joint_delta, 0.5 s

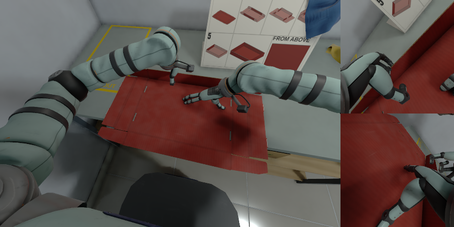R joints 81 53 -75 104 107 -53 -12, 483 -42 775, 1 -1 -100, 3 100 -1, 81, tips 13 -32 88, 20 117 86, 3 127 88. L joints 73 42 -50 104 85 -113 101, 557 92 828, -17 0 -99, -98 3 17, 31, tips 13 -12 91, 12 -75 93, 3 -36 52. Torso joints 147. Base. Head 12 48. Camera 197 17 1237, 44 14 -89, 20 -98 -5

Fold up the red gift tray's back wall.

R497494491491490499507499t499501501i499499502m496486512 L495509494528506491522485t500500500i502508498m500500500 T499 E499500
